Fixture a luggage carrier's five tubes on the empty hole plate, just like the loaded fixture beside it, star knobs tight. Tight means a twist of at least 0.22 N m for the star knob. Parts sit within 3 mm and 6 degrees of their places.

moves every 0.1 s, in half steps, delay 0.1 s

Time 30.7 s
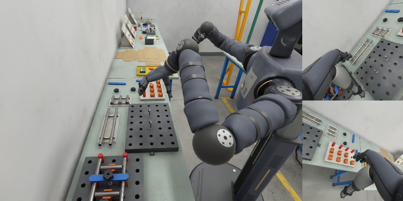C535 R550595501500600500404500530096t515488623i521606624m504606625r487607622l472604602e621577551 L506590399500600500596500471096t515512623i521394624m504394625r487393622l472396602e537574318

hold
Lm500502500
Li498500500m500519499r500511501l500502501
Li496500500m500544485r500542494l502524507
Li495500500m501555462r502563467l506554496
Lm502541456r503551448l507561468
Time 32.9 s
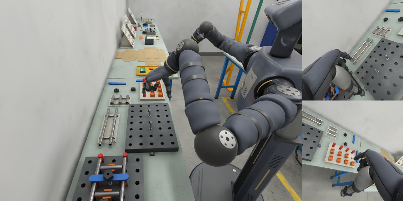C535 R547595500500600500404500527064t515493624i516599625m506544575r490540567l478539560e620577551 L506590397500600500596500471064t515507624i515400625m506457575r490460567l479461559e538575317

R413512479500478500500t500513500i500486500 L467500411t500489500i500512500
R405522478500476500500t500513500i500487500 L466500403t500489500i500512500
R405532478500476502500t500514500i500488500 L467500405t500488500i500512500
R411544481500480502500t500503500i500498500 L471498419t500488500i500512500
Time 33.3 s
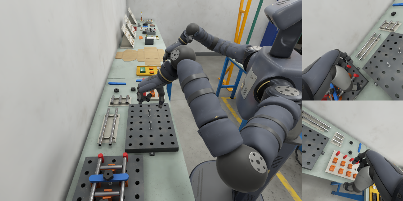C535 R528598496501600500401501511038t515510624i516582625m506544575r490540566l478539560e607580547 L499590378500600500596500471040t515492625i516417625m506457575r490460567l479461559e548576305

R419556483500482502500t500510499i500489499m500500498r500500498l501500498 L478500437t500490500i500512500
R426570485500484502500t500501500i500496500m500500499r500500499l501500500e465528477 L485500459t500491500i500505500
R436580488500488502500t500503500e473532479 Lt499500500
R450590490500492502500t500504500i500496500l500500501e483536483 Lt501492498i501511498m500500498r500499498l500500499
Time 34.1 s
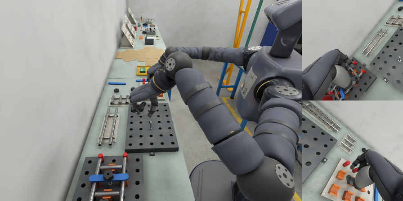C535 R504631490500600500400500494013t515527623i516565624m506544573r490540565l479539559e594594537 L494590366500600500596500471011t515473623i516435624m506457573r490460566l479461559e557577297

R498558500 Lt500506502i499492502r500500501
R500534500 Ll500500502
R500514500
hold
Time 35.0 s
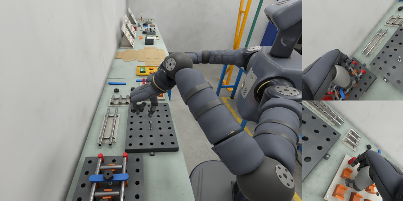C535 R503643490500600500400500494025t515520624i515574626m506544574r490540566l478539560e595601536 L495590366500600500596500471016t515475625i515431625m507457575r490460566l478461560e557577297

R502520502t500502501i500498500m500499500r501500500
Rt500504500i500495499m500500499r500500499
R500502500t500499500i499502500m500500501r500500501
Rt500504500i499497500
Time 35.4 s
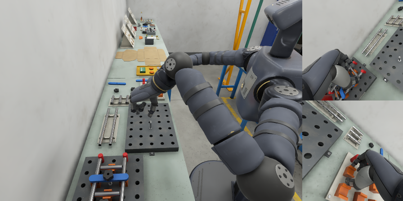C535 R503647491500600500400500494020t515522624i515570625m506543574r491540566l478539559e596603536 L495590366500600500596500471016t515475625i515431625m507457575r490460566l478461560e557577297

Rt500504500i500497500
hold
Rt500504500i500495500
Rt500503499i500496499r500500499
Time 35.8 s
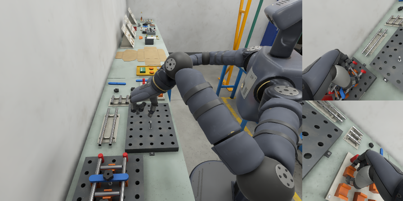C535 R503647490500600500400500494015t515526625i515568626m506543574r490540566l478539560e596603536 L495590366500600500596500471016t515475625i515431625m507457575r490460566l478461560e557577297

Rt501508498i501491498m500500497r500500497l500500498
Rt501514496i502486496l501500497
Rm500500497r500500497
R500494500t501514496m500500497r500500497l501501497
R500472500t501514497m500500497r500500497
R500446496m500500497r500500497l500500498
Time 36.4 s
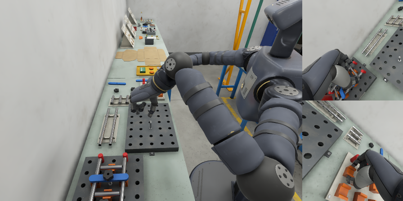C535 R503647491500600500400500494013t515527624i515567625m506543571r490540562l479539556e596603536 L495590366500600500596500471016t515475625i515431625m507457575r490460566l478461560e557577297

R501424484502494500500m500500497r500500497l500500498e484462501
R499414468502486500500
R500428448500476500500i502486496m500500497r500501497l500501498
R500454432500466498500
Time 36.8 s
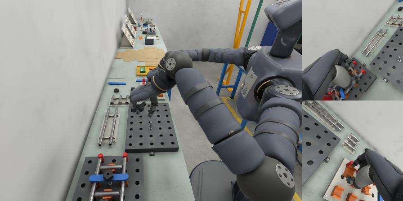C535 R503632487500600501401500489013t515527624i515567625m506543567r490540559l479540553e593596536 L495590366500600500596500471016t515475625i515431625m507457575r490460566l478461560e557577297

R499476426500462498500m500500497l500501498
R497492424498462500500m500501498r499501499
R499500424498464500500
R499500426500462500500
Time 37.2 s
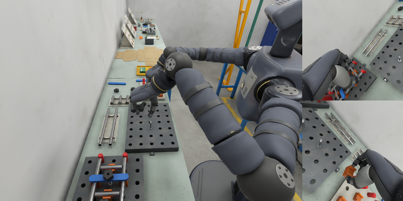C535 R503626471500600500407500463014t515527624i515567625m506544564r490541557l478541551e586594531 L495590366500600500596500471016t515475625i515431625m507457575r490460566l478461560e557577297

R499498424500462500500m500501499r500502499l500501500
R499498424500462500500e467498465
R499500424500462500500e467496463
R499500426498462500500
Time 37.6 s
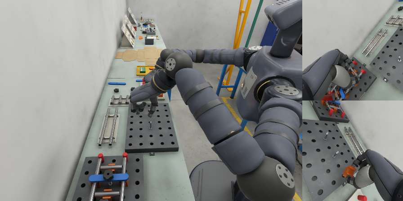C535 R503626455500600501421501438014t515527624i515567625m506545563r490543556l478542551e578595523 L495590366500600500596500471016t515475625i515431625m507457575r490460566l478461560e557577297

R499500426498464500500
R499498424500464500500
R501498424500462500500
R501498424500462500500
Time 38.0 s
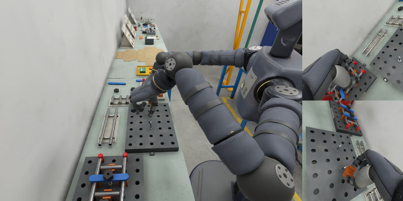C535 R502626438500600500442501419014t515527624i515567625m506545562r490543556l478542551e570595512 L495590366500600500596500471016t515475625i515431625m507457575r490460566l478461560e557577297

R499500426498464502500
R499498426498464502500
R499500426500462500500
R499500424500462500500e473484421
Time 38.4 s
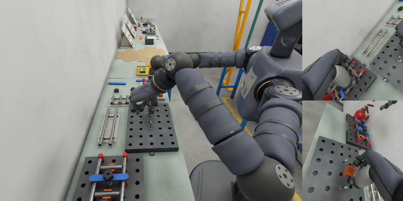C535 R502626422500600500467500406014t515527624i515567625m506545562r490543556l478542551e564595498 L495590366500600500596500471016t515475625i515431625m507457575r490460566l478461560e557577297

R501502424500462500500e477472423
R499510426500464500500e481462421
R499530430500470500500e487468421
R500548440500476502500e493482430
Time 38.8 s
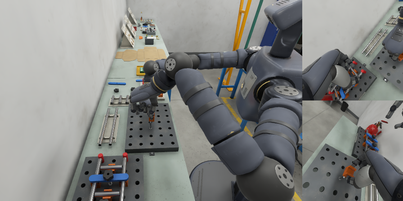C535 R502627405501600500495500400014t515527624i515567625m506545562r490543556l478542551e558589480 L494590366500600500596500471016t515475625i515431625m507457575r490460566l478461560e557577297

R499554464e498498456
R498548488
R500530500498500500500
hold
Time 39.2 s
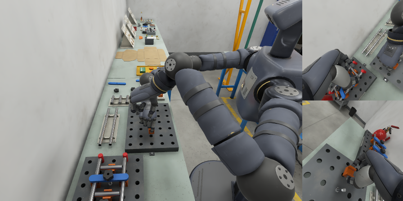C535 R502638396500600501506501400014t515527624i515567625m506545562r490543556l478542551e558588470 L494590366500600500596500471016t515475625i515431625m507457575r490460566l478461560e557577297

hold
hold
R500502500
R498504502
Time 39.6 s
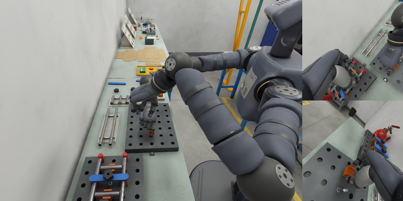C535 R502639396500600500506500400014t515527624i515567625m506545562r490543556l478542551e558589470 L495590366500600500596500471016t515475625i515431625m507457575r490460566l478461560e557577297

R500504502500498500500
R500506500
R500510498
R502512500
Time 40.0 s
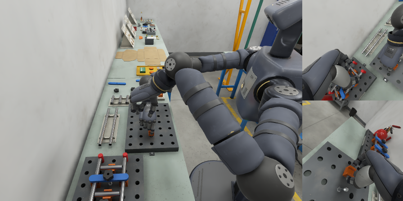C535 R501641397500600500507500400014t515527624i515567625m506545562r490543556l478542551e558590469 L495590366500600500596500471016t515475625i515431625m507457575r490460566l478461560e557577297

R502508502
hold
hold
hold
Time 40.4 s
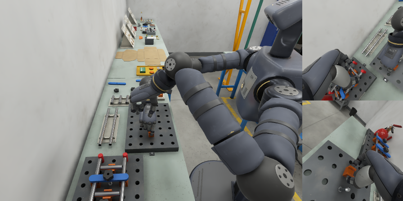C535 R502642397500600500507500400014t515527624i515567625m506545562r490543556l478542551e558591469 L495590366500600500596500471016t515475625i515431625m507457575r490460566l478461560e557577297

R500504500
R500508500
R500508500
R500508500t501511497i501490497
Rt500504499i500497499
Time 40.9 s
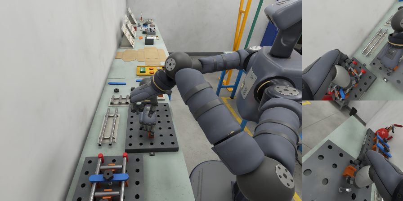C535 R501644397500600500507500400014t515527624i515567625m506545562r490543556l478542551e558592469 L495590366500600500596500471016t515475625i515431625m507457575r490460566l478461560e557577297

Rt500499500i500501500
Rt500498500i500502500
Rt500497500i500502500
Rt500498500
R500494500t500495500i500504500m500500501
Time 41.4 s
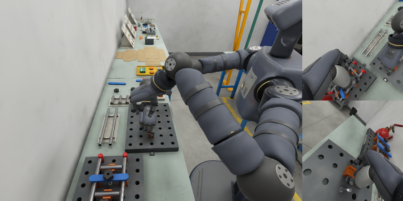C535 R502644396500600500507500400019t515524624i515570625m506545562r490543556l478542551e558592468 L495590366500600500596500471016t515475625i515431625m507457575r490460566l478461560e557577297

R502468502m500499505r500499502l500500503
R502442510500502500500m500499506r500498506l501498505
R507436534500512500500m500500506r500499504l501497506e496464560
R510446558500524500500m500500506r500498506l500499503
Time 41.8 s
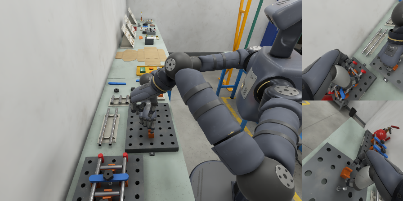C535 R502636398500600500505500400024t515520624i515573625m506544568r490542560l478541555e558589471 L494590366500600500596500471016t515475625i515431625m507457575r490460566l478461560e557577297

R511466574500532500500m500499505r500499505l500500502
R513484575500534500500m500500502r500498503l500500502
R513496573500536498500m500500502r500500502l501499503
R513500571500536498500l501500501e529488585
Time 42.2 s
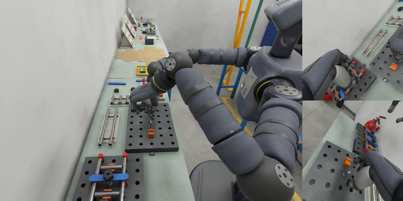C535 R504630413499600500481500402024t515520624i515574625m506544572r490540565l478540558e560584492 L495590367500600500596500471016t515475625i515431625m507457575r490460566l478461560e557577297

R511500570500536500500l501500501e531482579
R511500572500536500500e533480573
R513500573500536500500e534482565
R513500573500536500500e538480563
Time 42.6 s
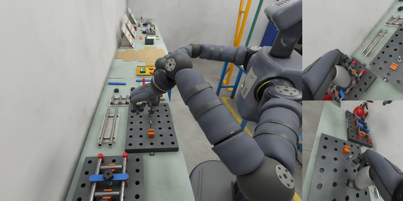C535 R507630429500600500455500411024t515520624i515574625m506544574r490540566l479539560e567581509 L495590366500600500596500471016t515475625i515431625m507457575r490460566l478461560e557577297

R511500572500536500500
R511500570500536498500
R511498570500536498500
R511500572500536500500
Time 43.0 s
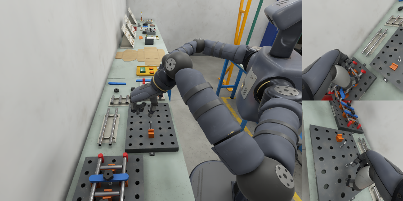C535 R509630445500600500432500426024t515520624i515574625m506544574r490540566l479539560e575577523 L495590366500600500596500471016t515475625i515431625m507457575r490460566l478461560e557577297

R513500573500536500500
R513500573500536500500
R511500572502536500500e541488536
R511500570502536498500e539488531
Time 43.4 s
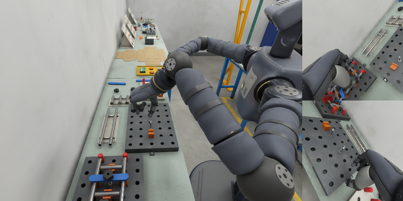C535 R512630461500600500415499448024t515520624i515574625m506544574r490540566l479539560e585576533 L495590366500600500596500471016t515475625i515431625m507457575r490460566l478461560e557577297

R511500570500536498500e539494529
R511500570500536500500e539498527
R513502573500536500500e539502525
R513510573500534500500e541502526
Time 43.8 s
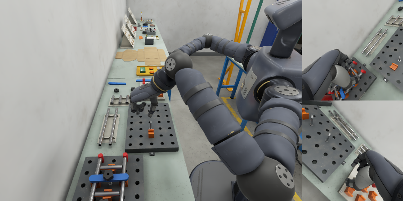C535 R514630476500600500404500473024t515520624i515574625m506544574r490540566l479539560e594574539 L495590366500600500596500471016t515475625i515431625m507457575r490460566l478461560e557577297

R512526566500530500500
R510542558502524500500
R507552538502514500500
R501548518
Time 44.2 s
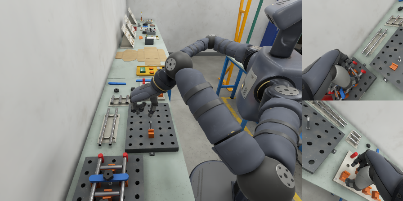C535 R517637490500600500400500493024t515520624i515574625m506544574r490540566l479539560e602577544 L495590366500600500596500471016t515475625i515431625m507457575r490460566l478461560e557577297

R500528506
R500508500
hold
R502500498
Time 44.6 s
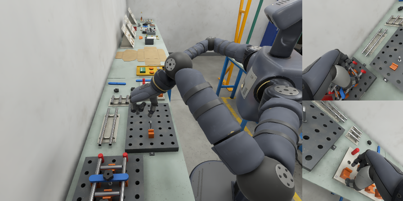C535 R517642491500600500400500494024t515520624i515574625m506544574r490540566l479539560e603580545 L495590366500600500596500471016t515475625i515431625m507457575r490460566l478461560e557577297

R502502500
R500516500500500498500
R500528500
R500526500t501505500i501496500l500500499
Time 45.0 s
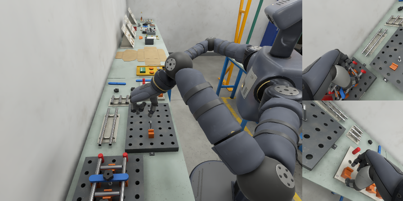C535 R517644491500600500400500494024t515520624i515574625m506544574r490540566l479539560e602580544 L495590366500600500596500471016t515475625i515431625m507457575r490460566l478461560e557577297

R500518500t500502500i500498500l500499500
R500508500t500505499i500496499
Rt500499500i500501500
hold
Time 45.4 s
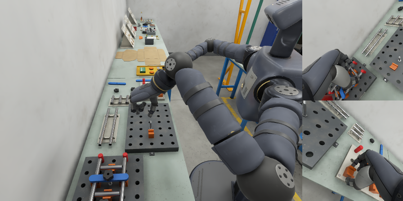C535 R517647491500600500400500494020t515523624i515571625m506544574r490540566l479539560e602582544 L495590366500600500596500471016t515475625i515431625m507457575r490460566l478461560e557577297

Rt500503501i500498501
Rt500504500
Rt500505500i500496500
Rt500505500i500495500
Rt500501500i500498500
Rt500506498i500493498m500500499r500500499l500501499
Rt501511497i502488497m500500497r500500497l501500497
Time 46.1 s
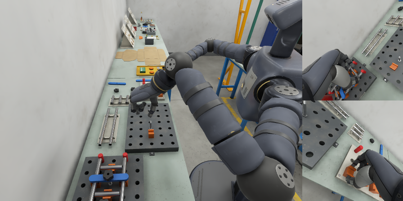C535 R517647491500600500400500494015t515526625i515569626m506544574r490540566l479539560e602582544 L495590366500600500596500471016t515475625i515431625m507457575r490460566l478461560e557577297

Rt501515496i502486496l501500497
R500486500m500500497r500500497l501500497
R500462500i501486496m500500497r500500497l501500497
R500434492m500500497e500466502
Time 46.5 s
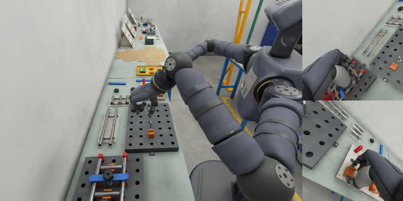C535 R517646491501600500400501494014t515527624i516567625m506544571r490540563l479539556e602582544 L495590366500600500596500471016t515475625i515431625m507457575r490460566l478461560e557577297

R501416476m500500497r500500497l500500498e492458496
R498418452e478460489
R497440424m500500497r500501497l500501498e457468474
R494466404 Le506496498
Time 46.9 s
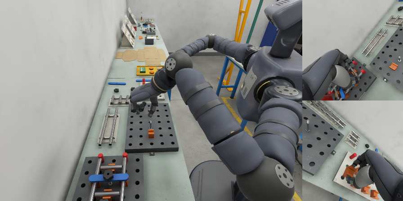C535 R517631486500600500400500494014t515527624i515567625m507544567r490540559l479539554e600574543 L495590366500600500596500471016t515475625i515431625m507457575r490460566l478461560e557577297

R494486394m500500497
R494496392r499501499l500501499
R496502392
R496500392m500501499
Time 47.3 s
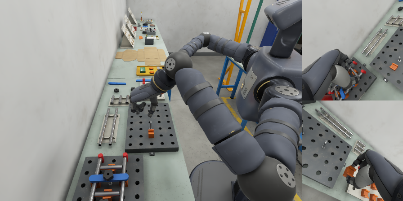C535 R516626464501600500400501494014t515527624i515567625m507544564r490541557l479540552e585571533 L494590366500600500596500471016t515475625i515431625m507457575r490460566l478461560e557576297

R496498392r500501499l500501499
R494498392e439498420
R494500392e443494412
R496502392e449496408
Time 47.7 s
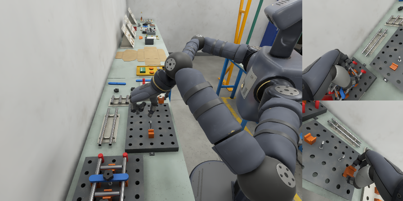C535 R514626440501600500400501494014t515527624i515567625m507545563r490542556l478542551e571571516 L494590366500600500596500471016t515475625i515431625m507457575r490460566l478461560e557576297

R496504392e457502410
R496516402e465512415
R497540420e475528429
R498554446e484530447
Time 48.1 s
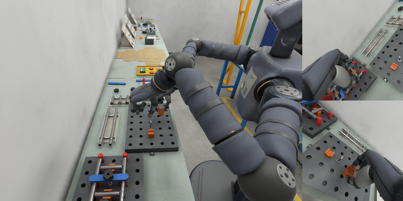C535 R513628417501600500400501494014t515527624i515567625m507545563r490542556l478542551e561572496 L495590366500600500596500471016t515475625i515431625m507457575r490460566l478461560e557576297

R501556476
R500540494
R500518502498500502500
hold
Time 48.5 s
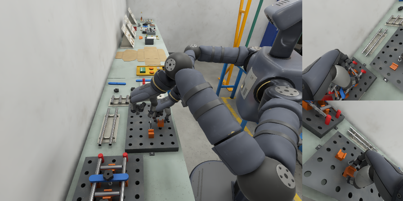C535 R513639409501600501400501494014t515527624i515567625m507545563r490542556l478542551e559578489 L494590366500600500596500471016t515475625i515431625m507457575r490460566l478461560e557577297

hold
hold
R500500500500498500500
R500502500500496500500
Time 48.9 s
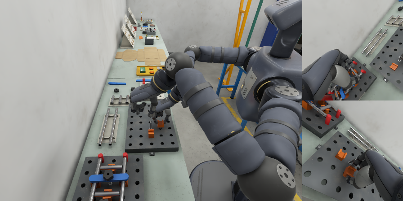C535 R513639410500600500400500494014t515527624i515567625m507545563r490542556l478542551e559579489 L495590366500600500596500471016t515475625i515431625m507457575r490460566l478461560e557577297

R502506500
R502508502
R500510500
R500512500
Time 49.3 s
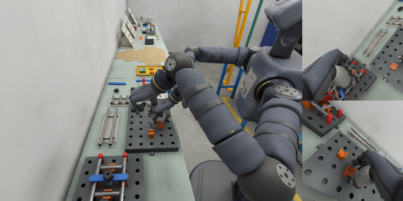C535 R513641410500600500400500492014t515527624i515567625m507545563r490542556l478542551e559580490 L495590366500600500596500471016t515475625i515431625m507457575r490460566l478461560e557577297

hold
hold
hold
R500504500
R500508500
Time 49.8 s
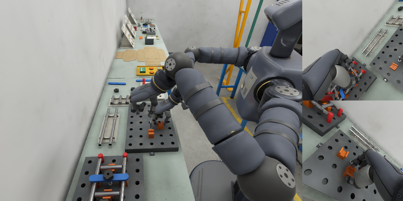C535 R513642410500600500400500492014t515527624i515567625m507545563r490542556l478542551e559581489 L495590366500600500596500471016t515475625i515431625m507457575r490460566l478461560e557577297

R502510500
R500508500t500511497i502490497r500501500
R500504500t500504499i501496499
Rt500499500i500501500r500499500
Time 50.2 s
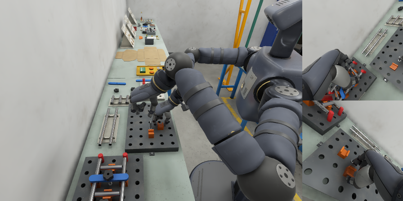C535 R513644410500600500400500492014t515527624i515567625m507545563r490542556l478542551e559582489 L494590366500600500596500471016t515475625i515431625m507457575r490460566l478461560e557577297

Rt500498500i499502500r500499500
Rt500497500i499502500
Ri500502500
R500494502t500496500i500503500m500500501
R500470502t500496500i500503500m500499505r500498503l500499501
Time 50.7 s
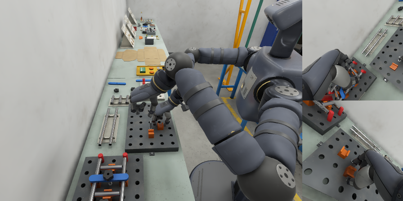C535 R513644410500600500400500492019t515524624i514570625m507545563r490542556l478542551e559582489 L495590366500600500596500471016t515475625i515431625m507457575r490460566l478461560e557577297

R500444508m500498507r500499506l501498505e502464512
R497436536m500499507l500498504e509456534 Le500500500
R494442566i501501500m500500506r500500503
R491464590r500500502l501498503
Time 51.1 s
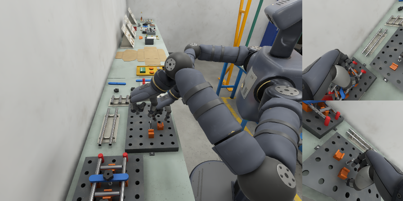C535 R513635413500600500400500492023t515520624i514573625m507543570r490540561l479540555e560576493 L494590366500600500596500471016t515475625i515431625m507457575r490460566l478461560e557576297

R488486602r500500502l501499503
R488496604500502500500m500500501r500500502e539492579
R490500602r500500502
R488500602r500500502l500500501
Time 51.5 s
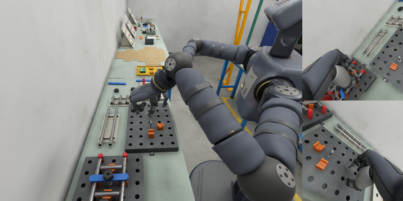C535 R511630434500600500400500493024t515520624i515574625m507544573r490540564l479538558e567573510 L495590367500600500596500471016t515475625i515431625m507457575r490460566l478461560e557577297

R488500604500502500500
R490500606l500501501e552498564
R490500604l500501501
R488500602500502500500
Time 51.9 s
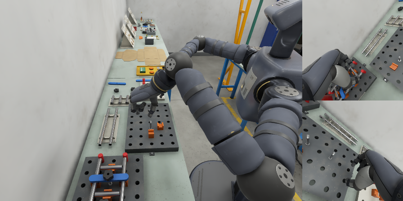C535 R508630456500600500400500494024t515520624i515574625m507543574r490540566l479538559e578573526 L495590366500600500596500471016t515475625i515431625m507457575r490460566l478461560e557577297

R488500602
R488500604
R488500604502502500500e547496536
R488502604e539494527
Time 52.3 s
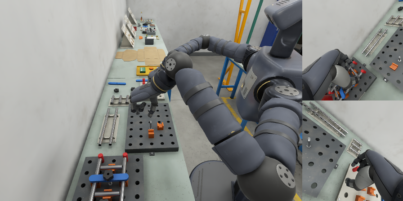C535 R505630479500600499400500495024t515520624i515574625m507543574r490540566l479539559e589574536 L495590366500600500596500471016t515475625i515431625m507457575r490460566l478461560e557577297

R488508600500502500500
R491528586
R494544568
R495550540
